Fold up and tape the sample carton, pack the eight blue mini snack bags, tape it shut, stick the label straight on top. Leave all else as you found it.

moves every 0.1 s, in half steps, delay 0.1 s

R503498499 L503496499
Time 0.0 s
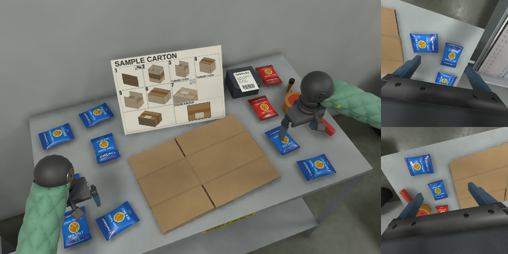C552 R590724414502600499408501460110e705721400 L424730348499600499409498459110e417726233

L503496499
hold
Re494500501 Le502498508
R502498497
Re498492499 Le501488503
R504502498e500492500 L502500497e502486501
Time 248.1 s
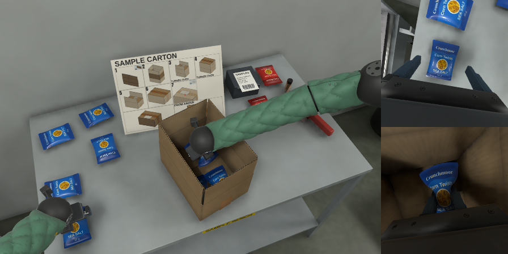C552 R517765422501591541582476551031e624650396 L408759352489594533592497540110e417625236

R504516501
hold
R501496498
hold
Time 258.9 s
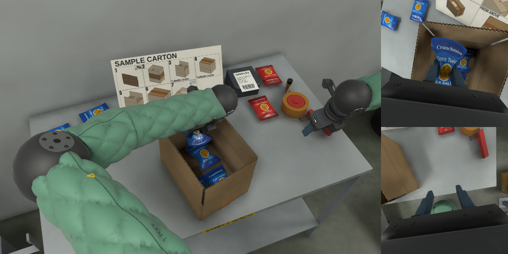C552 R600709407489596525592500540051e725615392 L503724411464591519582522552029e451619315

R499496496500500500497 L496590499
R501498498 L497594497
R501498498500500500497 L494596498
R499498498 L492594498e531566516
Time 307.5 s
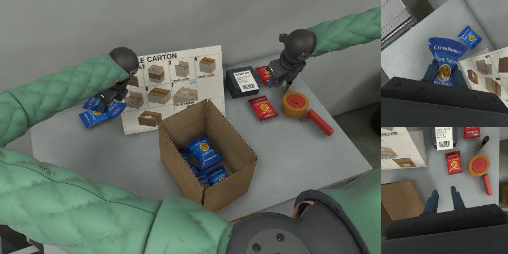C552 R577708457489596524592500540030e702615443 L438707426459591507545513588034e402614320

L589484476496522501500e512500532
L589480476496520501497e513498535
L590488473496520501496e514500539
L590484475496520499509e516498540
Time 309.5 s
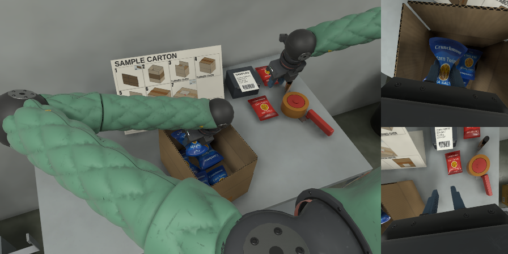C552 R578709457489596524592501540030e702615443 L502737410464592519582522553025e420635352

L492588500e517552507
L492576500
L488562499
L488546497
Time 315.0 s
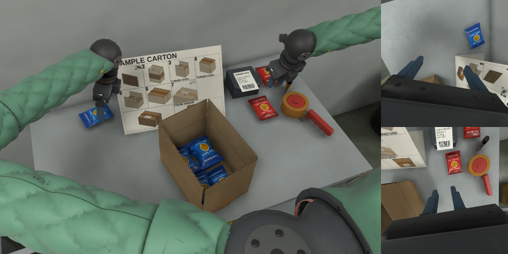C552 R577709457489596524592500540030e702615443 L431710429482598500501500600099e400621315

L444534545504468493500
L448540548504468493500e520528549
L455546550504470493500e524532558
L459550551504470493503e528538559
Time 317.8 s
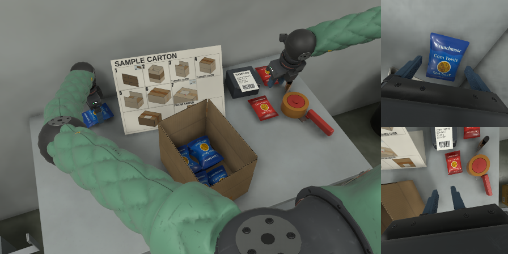C552 R578709457489596524592501540030e702615443 L408771470499600501443498582105e434659358

L501518496
L501512496
hold
L501500496500500500503
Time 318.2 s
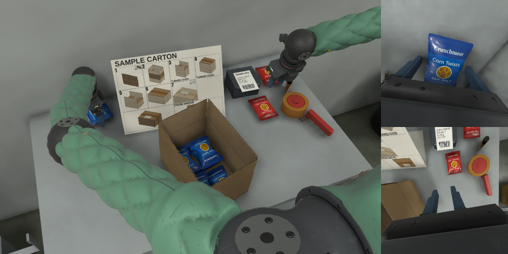C552 R578709457489596524592501540030e702615443 L408775470499600501443498582105e436662359

hold
hold
hold
L501494496502500501496
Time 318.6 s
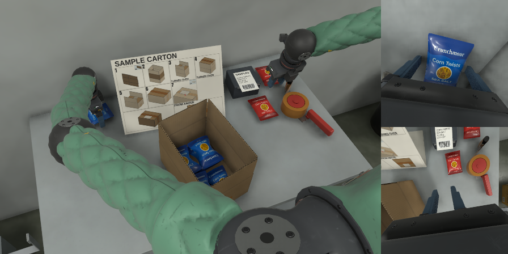C552 R578709457489596524592501540030e702615443 L408775470499600501443499582108e437662359

hold
hold
hold
hold
L501496496499500502460
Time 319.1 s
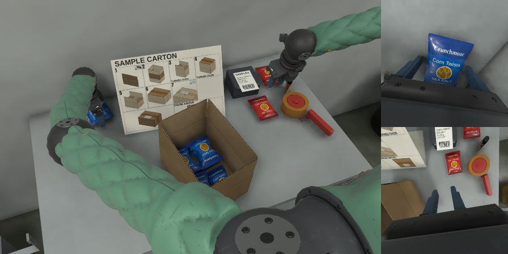C552 R578709457489596524592501540030e702615443 L408775470499600502443498582104e436662359

L501496496499500502460
L501494496500500500460
L499494496500500500490
L499496496500500500495
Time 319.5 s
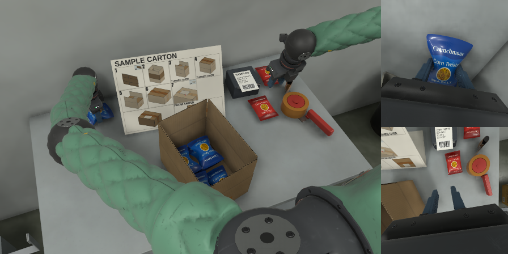C552 R578709457489596524592501540030e702615443 L408774470498600501443498582044e436662359

hold
hold
hold
hold
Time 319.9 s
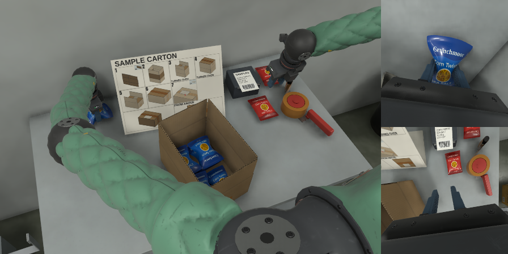C552 R578709457489596524592501540030e702615443 L408775469498600501443498582040e436662359

hold
L499484496
L498470493
L492452492
L493440488500502500497
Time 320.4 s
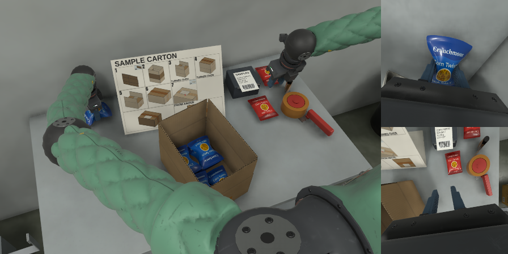C552 R578709457489596524592501540030e702615443 L407770469498600501443498582040e433659357

L492422477501504498496
L495416465502508499500
L496412453502512499500
L500416448502516499500e451454452
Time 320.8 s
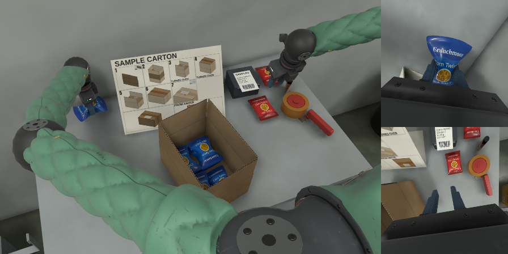C552 R578709457489596524592501540030e702615443 L406755463498600503448497585037e420649345

L501418444502516499500
L505422443502518499500
L512424441502522499500
L519428437502524499497
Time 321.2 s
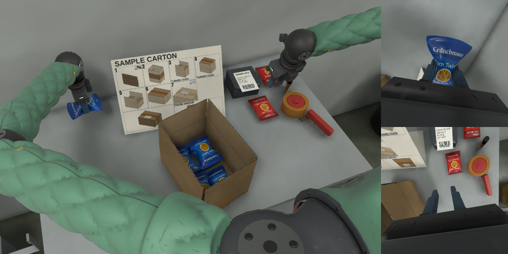C552 R577709457489596524592501540030e702616443 L406739451499600505460495591037e408638330

L532434436503526497496
L540434436505528497509
L550440439505530497497
L557446441504530499500
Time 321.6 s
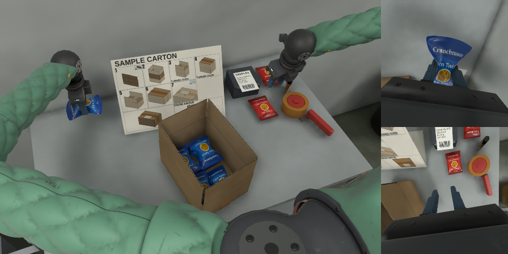C552 R577709457489596524592500540030e702616443 L414726438501600508478492597034e401632314

L565452445502532499500
L567458444503532497500e489484466
L569460444505532497500e490484466
L571460443505532497500
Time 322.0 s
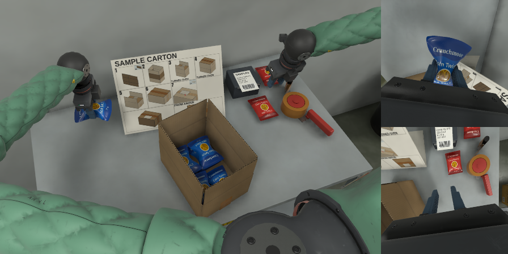C552 R577709457489596524592500540030e702616443 L426718427504599511500489599034e398627303

L575458446504532499500
L577462446504532499500
L579462453505530497500
L580468455505528497500
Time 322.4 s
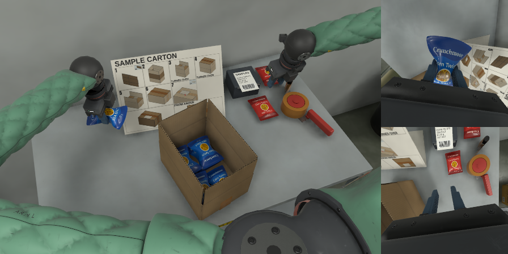C552 R577709457489596524592500540030e702615443 L441710416508599513522485596034e396625294

L583474462504528499500e499494502
L584476467502528499500
L589476470502526499500
L595480470503526497500
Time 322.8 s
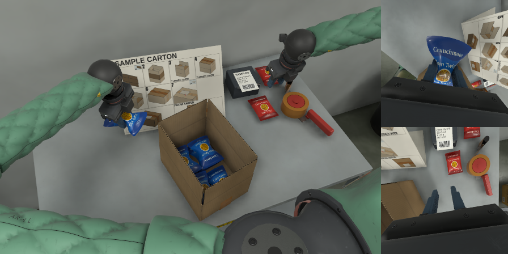C552 R577709457489596524592500540030e702615443 L458705409511598514540482590034e396623293

L593484471505524497500
L595486472504524499500e505502535
L597488472502522499500
L597488477502522499500
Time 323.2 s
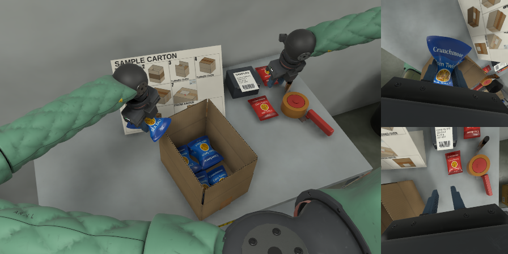C552 R577709457489596524592500540030e702616443 L477703404514598515554480581034e396624298

L599488479502520499500
L598488481504522499500
L597490479504522499500e517508560
L595492478502520499500e516506562
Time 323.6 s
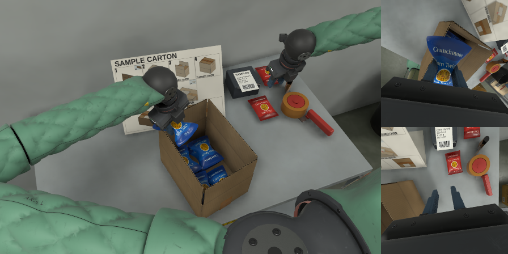C552 R577709457489596524592500540030e702615443 L497701400517597515566477572034e399626307

L597498479502520499500e522512570
L596508480502522499500e522522570
L592518481504520499500e528526572
L590532481502520499500
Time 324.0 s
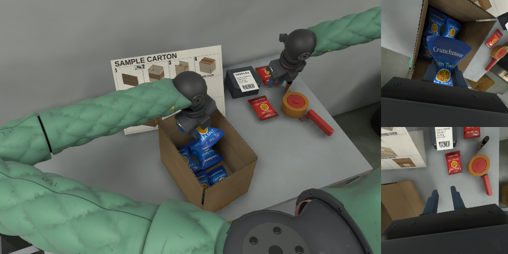C552 R578709457489596524592500540030e702616443 L516703397520597515576475561034e403629321

L575548485502516499500
L558564487502514499500
L534580489502508499500e522552525
L514588493e517548513
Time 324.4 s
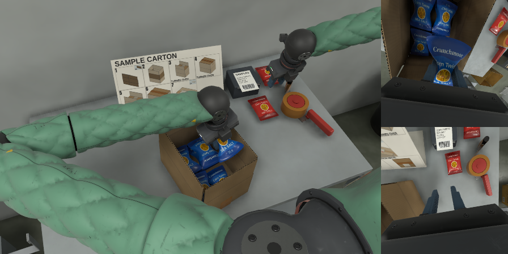C552 R578709457489596524592501540030e702615443 L529716395522597514581474553034e409638331

L503592497e515550504
L499594496e514552502
L501592496e516552502
L503594497e518552503
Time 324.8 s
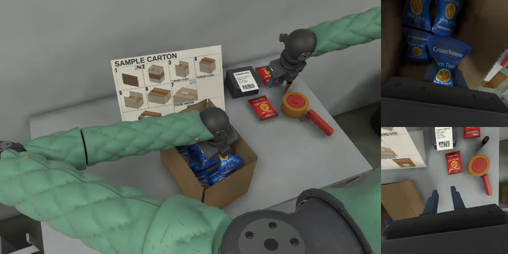C552 R578709457489596524592501540030e702616443 L529736394522597514581474553034e412649331

L505592495e520552503
L508592494e521552506
L510576492e521546508
L512560495e520536510
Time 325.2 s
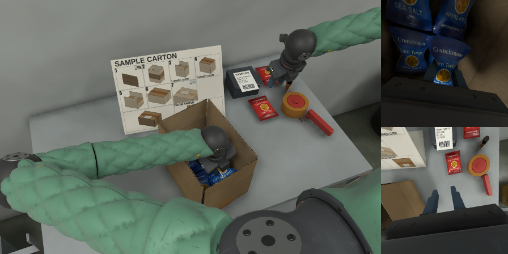C552 R578709457489596524592501540030e702616443 L531754394522597514581474553034e416659331

L510544494
L507532496500500500497
L505516497500500500496
hold
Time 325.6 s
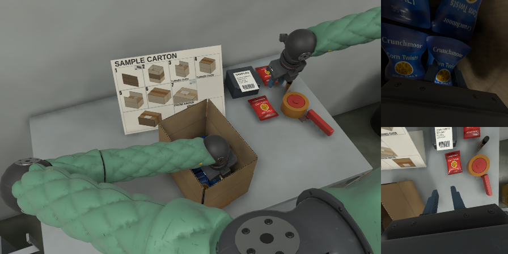C552 R578709457489596524592501540030e702615443 L533762394522597514581474553031e418664332

L499498498
hold
hold
hold
L501500498500500500539
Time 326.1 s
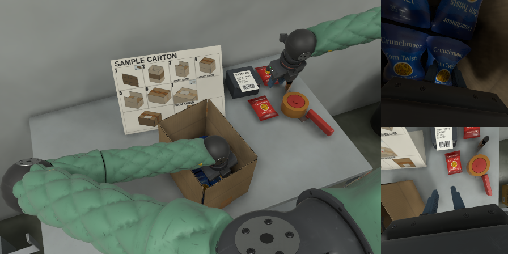C552 R578709457489596524592501540030e702615443 L533762394522597514581474553031e418664332

L501502498
hold
hold
hold
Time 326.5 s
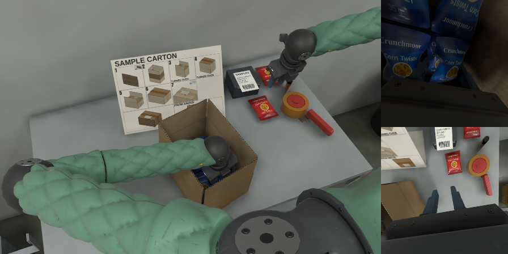C552 R578709457489596524592501540030e702615443 L533763394522597514581474553070e418664332

hold
hold
L497486497
L494472498
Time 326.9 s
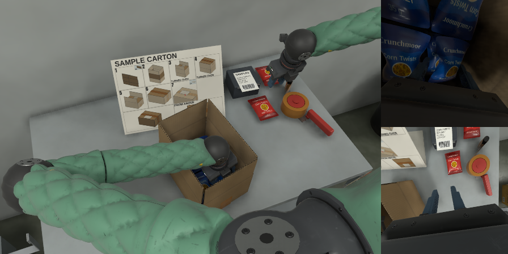C552 R578709457489596524592501540030e702615443 L533762394522597514581474553070e418664332

L490454499e487472501
L490440499e485464502
L487422503e483456502
L487410503500498500500e481452501
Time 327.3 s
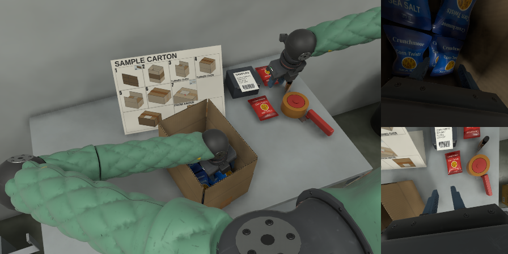C552 R578709457489596524592501540030e702615443 L531751394522597514581474553070e415657331

L489402503500496500500e481448501
L489402501500494500500e484448500
L490404499498494499500e485450500
L492408500498494499496e487452501
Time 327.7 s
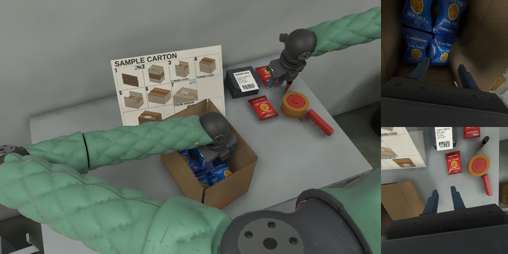C552 R578709457489596524592501540030e702616443 L528731395521597515579474556070e411646330

L489414501498486501500e489458501
L486418505496476501491e492462500
L487440503494470500500e496476501
L491454504496470501495
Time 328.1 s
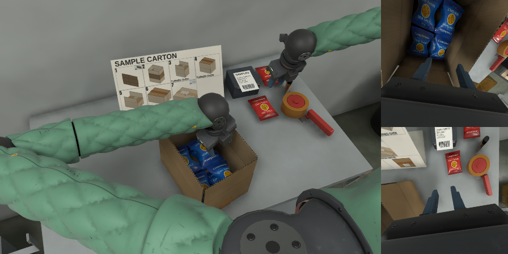C552 R578709457489596524592501540030e702615443 L526715396519597515570476567061e408639329

L493468502495468503500
L491476504493468502494
L490480506494468500500
L490482506496468501495
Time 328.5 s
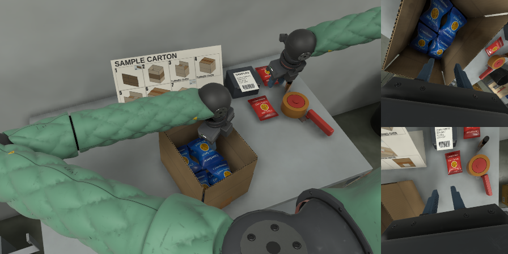C552 R578709457489596524592501540030e702615443 L524710397514598515553480583050e409638330

L491486504495468503500e503496511
L491488502495466503494
L491490502494466500500
L493490502494468500495
